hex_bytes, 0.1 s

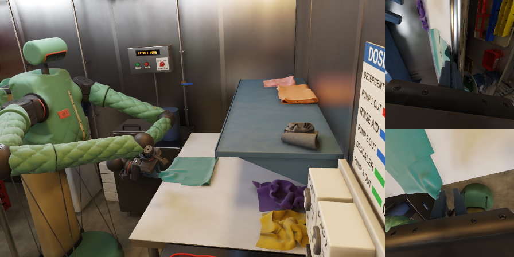R -211 659 1254, 11 89 43, -37 44 -82, 17. L -237 728 1363, 93 34 -13, -28 90 34, 2. Base. Camera 1646, -3 34 94, 100 8 0

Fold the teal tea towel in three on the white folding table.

7EB78C83A7717F781FE1C7FD8118018527FC7C8FFF800800800
